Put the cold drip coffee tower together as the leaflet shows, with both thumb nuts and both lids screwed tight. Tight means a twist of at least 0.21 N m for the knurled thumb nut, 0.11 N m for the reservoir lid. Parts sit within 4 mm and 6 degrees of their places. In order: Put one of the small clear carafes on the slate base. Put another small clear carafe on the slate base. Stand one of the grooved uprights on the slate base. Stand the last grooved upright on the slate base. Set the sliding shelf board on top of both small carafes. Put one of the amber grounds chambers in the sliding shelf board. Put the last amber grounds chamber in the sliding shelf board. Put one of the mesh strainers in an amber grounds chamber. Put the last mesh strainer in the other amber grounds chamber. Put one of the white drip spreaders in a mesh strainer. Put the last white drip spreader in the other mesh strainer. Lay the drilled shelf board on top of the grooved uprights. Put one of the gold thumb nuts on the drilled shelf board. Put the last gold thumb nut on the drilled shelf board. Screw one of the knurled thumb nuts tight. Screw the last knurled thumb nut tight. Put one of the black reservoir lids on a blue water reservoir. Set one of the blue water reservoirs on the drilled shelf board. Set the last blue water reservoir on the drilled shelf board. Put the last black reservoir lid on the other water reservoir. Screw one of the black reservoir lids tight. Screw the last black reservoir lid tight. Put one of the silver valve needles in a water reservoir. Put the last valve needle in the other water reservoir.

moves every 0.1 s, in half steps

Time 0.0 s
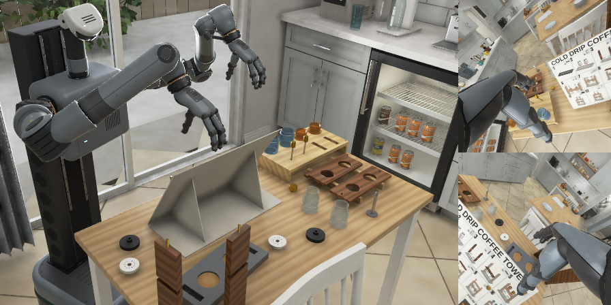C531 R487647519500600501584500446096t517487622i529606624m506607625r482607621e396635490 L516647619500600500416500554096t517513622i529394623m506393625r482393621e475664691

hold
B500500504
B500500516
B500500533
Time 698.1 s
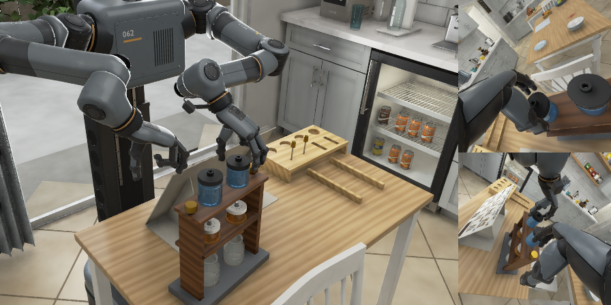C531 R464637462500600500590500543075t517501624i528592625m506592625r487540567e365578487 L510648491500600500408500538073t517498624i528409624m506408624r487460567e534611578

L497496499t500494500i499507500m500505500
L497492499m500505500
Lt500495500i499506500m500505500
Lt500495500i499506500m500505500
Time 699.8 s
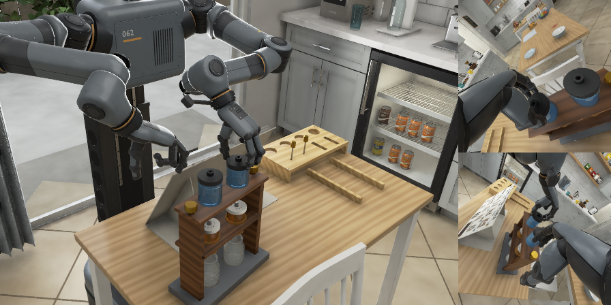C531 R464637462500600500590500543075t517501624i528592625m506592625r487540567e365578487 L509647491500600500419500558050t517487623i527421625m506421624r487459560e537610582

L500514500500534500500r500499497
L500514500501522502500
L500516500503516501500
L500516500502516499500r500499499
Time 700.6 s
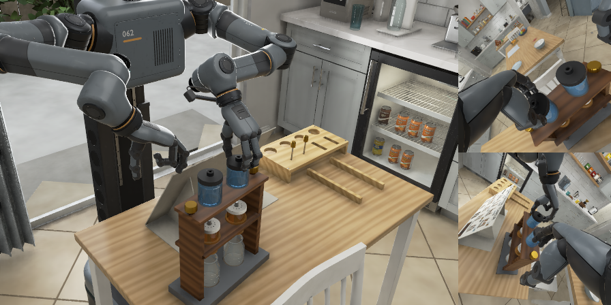C531 R464637462500600500590500543075t517501624i528592625m506592625r487540567e365578487 L509647491500600500437500577050t517488624i526421624m506421624r487458557e541610588

L500514500501516502500
L500514500500514500500
L500514500500514500500
L500516500503516501500
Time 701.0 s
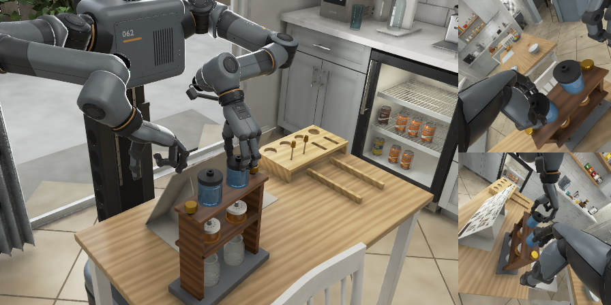C531 R464637462500600500590500543075t517501624i528592625m506592625r487540567e365578487 L509647491500600500445500583050t517488624i526421624m506421624r487458557e542610590

L500516500503526501500
L500514500500538500500
L501514502500542500500
L500514500501542502500t502468492i499517497m500516496r500499499
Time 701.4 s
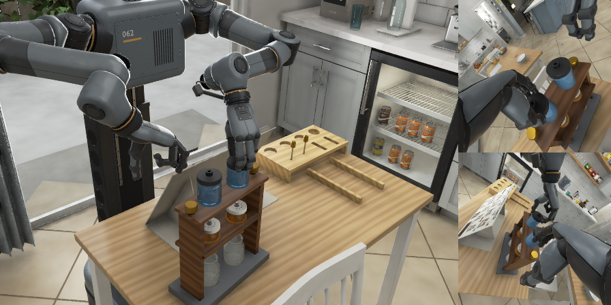C531 R464637462500600500590500543075t517501624i528592625m506592625r487540567e365578487 L509648491500600500469500595044t517484623i526424624m506423624r487458557e544609594

L500512500501532502500t502468492i499517497m500516496
L503510501500522500500
L501510502500516500500m500516496
L500512500502514499500
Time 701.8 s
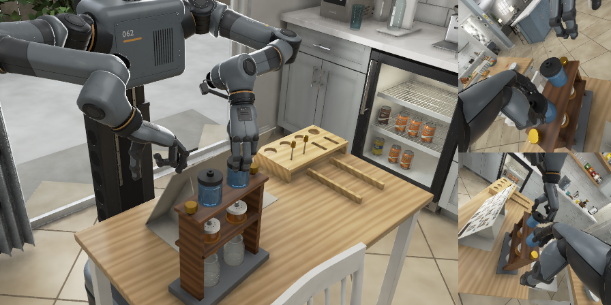C531 R464637462500600500590500543075t517501624i528592625m506592625r487540567e365578487 L509648491500600500484500599043t517484623i526425624m506423624r486457556e545609597

L502514499502514499500
L503514501503516501500
L503514501503526501500
L503516501503536501500
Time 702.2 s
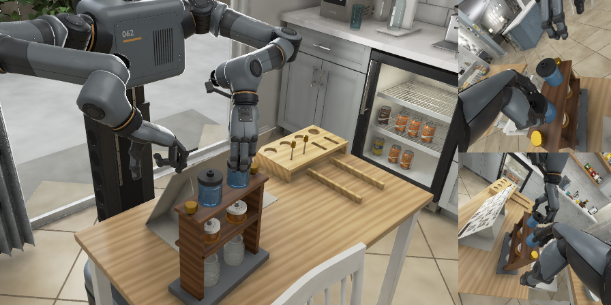C531 R464637462500600500590500543075t517501624i528592625m506592625r487540567e365578487 L509648491500600500500500600043t517484623i526425624m506423624r486457556e546608598

L503516501502532499500
L503516501502522499500
L503516501503516501500
L502516499503514501500
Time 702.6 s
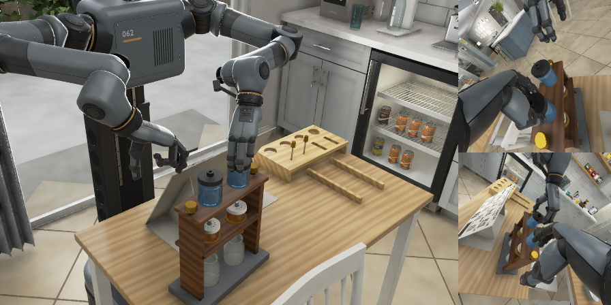C531 R464637462500600500590500543075t517501624i528592625m506592625r487540567e365578487 L509648491500600499515501599043t517484623i526425624m506423624r486457556e547607599

L502514499503514501500
L501516502502516499500
L501502497500496500500
hold
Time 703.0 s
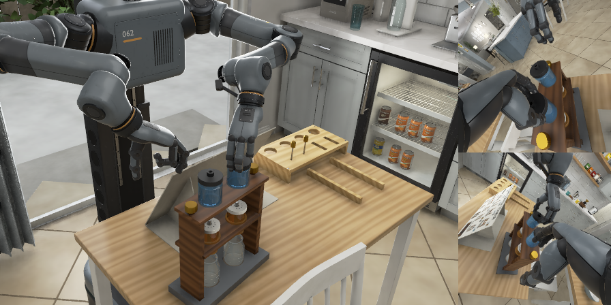C531 R464637462500600500590500543075t517501624i528592625m506592625r487540567e365578487 L509648491500600499517501598044t517484623i526425624m506423624r486457556e547606599

hold
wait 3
Rt500498500i500502500m500502500 Lt503474495i499512498m500513497
Lt501490499i500505499m500505499
Rt500499500 Lt500501500i500499500m500499500
